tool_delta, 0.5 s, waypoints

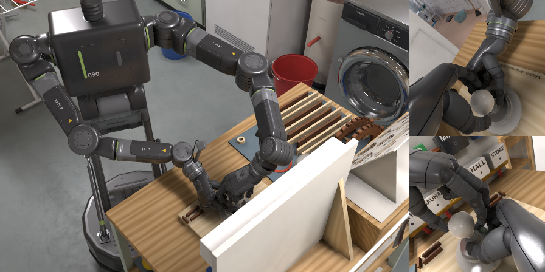R 63 1191 846, 88 45 -15, -17 0 -99, 12, tips 16 28 124, 16 66 125, 7 45 63, -10 43 56, -22 42 50. L 69 1147 841, 1 100 0, 99 -1 17, 54, tips 15 -11 125, 24 -81 125, 7 -81 125, -10 -41 61, -22 -40 55. Base. Camera 2107, -2 72 69, 100 2 0

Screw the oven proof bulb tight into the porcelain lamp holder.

R497500502500500500488t498519494i503479492m500500500r500500500l500500500 L500501500501501391499t500500500i500500500m499499500r500500504l501500504 B500500500
